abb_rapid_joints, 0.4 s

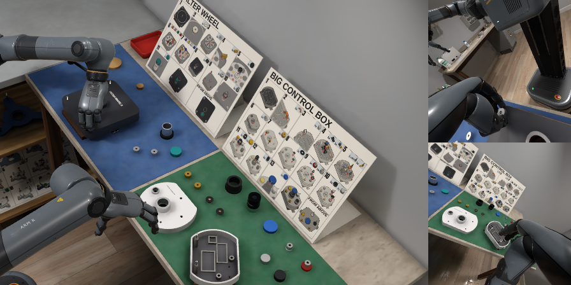R joints 76 120 -62 120 -78 60 -156, 465 -317 1073, 0 0 -100, 100 0 0, 96, tips 17 -13 122, 29 106 123, 6 107 125, -18 107 121. L joints 42 62 -27 109 113 -94 -64, 481 183 927, 0 0 -100, 44 90 0, 11, tips 17 -32 123, 25 -61 124, 6 -58 124, -14 -43 56. Torso joints 579. Base. Camera 291 -1117 2180, 30 64 -71, 93 -35 8
T_ROB_R: MoveAbsJ [75.7,120.3,-62.3,120.4,-78.3,59.9,-155.6], vmax, fine, tool0;
T_ROB_R: g_MoveTo 96.0;
T_ROB_R: Set_thumb [16.8,-12.6,122.0];
T_ROB_R: Set_index [29.1,106.0,123.5];
T_ROB_R: Set_middle [5.6,106.9,124.6];
T_ROB_R: Set_ring [-18.0,106.8,121.1];
T_ROB_L: MoveAbsJ [41.8,62.1,-27.0,109.3,112.8,-94.4,-64.1], vmax, fine, tool0;
T_ROB_L: g_MoveTo 10.7;
T_ROB_L: Set_thumb [16.7,-32.3,122.7];
T_ROB_L: Set_index [24.7,-60.7,124.4];
T_ROB_L: Set_middle [5.6,-58.3,124.4];
T_ROB_L: Set_ring [-13.6,-43.1,55.9];
Set_torso [579.2];
Set_base [0.0,0.0,0.0];

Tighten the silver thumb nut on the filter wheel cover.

T_ROB_R: MoveAbsJ [75.7,120.4,-62.3,120.4,-78.2,59.9,-155.7], vmax, fine, tool0;
T_ROB_L: MoveAbsJ [52.2,58.2,-36.5,101.7,116.9,-106.8,-84.0], vmax, fine, tool0;
T_ROB_L: g_MoveTo 0.0;
T_ROB_L: Set_thumb [17.6,-45.9,118.4];
T_ROB_L: Set_index [23.7,-52.7,121.4];
T_ROB_L: Set_middle [5.6,-51.8,121.9];
T_ROB_L: Set_ring [-13.5,-43.1,55.8];
